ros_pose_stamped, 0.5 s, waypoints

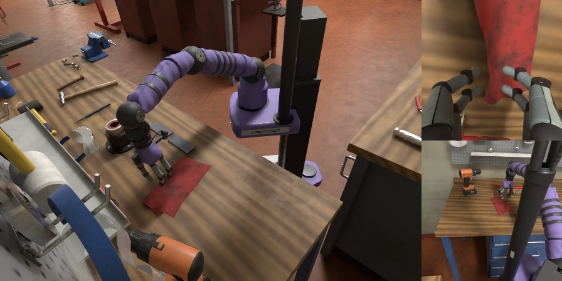R 433 530 936, -8 7 -99, -80 59 11, 36, tips 18 -26 147, 18 26 146, -18 25 146, -18 -26 146. Camera 188 1103 1618, 7 -73 -68, -99 0 -11
pose: {position: {x: 0.4334, y: 0.5299, z: 0.9359}, orientation: {x: 0.452, y: -0.890, z: -0.050, w: 0.021}}
gripper: {position: 0.0355}
thumb: {thumb_x: 0.0183, thumb_y: -0.0256, thumb_z: 0.1467}
index: {index_x: 0.0184, index_y: 0.0259, index_z: 0.1464}
middle: {middle_x: -0.0184, middle_y: 0.0255, middle_z: 0.1461}
ring: {ring_x: -0.0184, ring_y: -0.0258, ring_z: 0.1464}

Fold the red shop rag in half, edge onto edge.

pose: {position: {x: 0.4688, y: 0.5780, z: 0.9359}, orientation: {x: 0.452, y: -0.889, z: -0.033, w: -0.062}}
gripper: {position: 0.0356}
thumb: {thumb_x: 0.0183, thumb_y: -0.0262, thumb_z: 0.1469}
index: {index_x: 0.0184, index_y: 0.0258, index_z: 0.1465}
middle: {middle_x: -0.0184, middle_y: 0.0253, middle_z: 0.1462}
ring: {ring_x: -0.0184, ring_y: -0.0259, ring_z: 0.1465}
